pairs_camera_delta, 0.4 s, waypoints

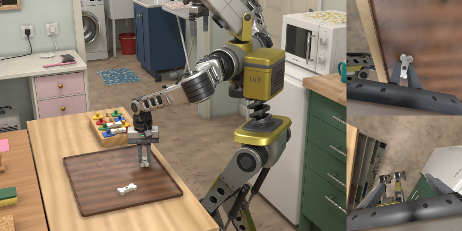R 124 -400 2279, 3 93 36, 54 -32 78, 110. L -103 160 1740, 3 93 36, -100 4 -2, 17. Base. Camera 800, -3 -93 -36

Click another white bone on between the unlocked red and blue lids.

R: position x=+0 y=+0 z=+0 | L: position x=-21 y=-42 z=+27 rotation rx=+0.4 ry=+7.6 rz=+3.2 grip=-17
